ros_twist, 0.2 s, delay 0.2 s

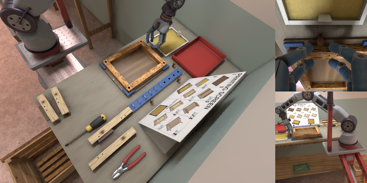R 661 512 892, 0 -31 -95, 100 0 0, 30, tips 18 -23 147, 18 23 147, -18 23 147, -18 -23 147. Base. Camera 1036 -15 1505, -27 35 -90, 65 75 10

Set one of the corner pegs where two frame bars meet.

twist: {linear: {x: -0.002, y: -0.005, z: -0.004}, angular: {x: -0.32, y: 0.01, z: 0.00}}
gripper: {position: 0.030}
thumb: {thumb_x: 0.000, thumb_y: 0.000, thumb_z: 0.000}
index: {index_x: 0.000, index_y: 0.000, index_z: 0.000}
middle: {middle_x: 0.000, middle_y: 0.000, middle_z: 0.000}
ring: {ring_x: 0.000, ring_y: 0.000, ring_z: 0.000}
cmd_vel: {linear: {x: 0.000, y: 0.000}, angular: {z: 0.00}}
